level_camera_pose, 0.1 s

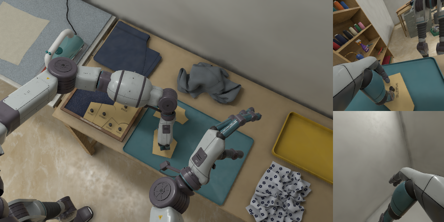R 211 913 281, 88 30 36, 9 -85 51, 119, tips 21 -14 152, 30 130 154, 6 130 154. L 0 1642 473, 0 100 0, -3 0 100, 15, tips 22 -33 153, 23 -83 155, 9 -54 92. Camera 2489, 1 93 36, 100 -1 0
R553728320588530536509415551119t500500500i500500500m500500500 L500910368500600500497500600015t500500500i500500500m500500500

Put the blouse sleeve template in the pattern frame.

L500914368500600500497500600007t500495500i501506500m500499500
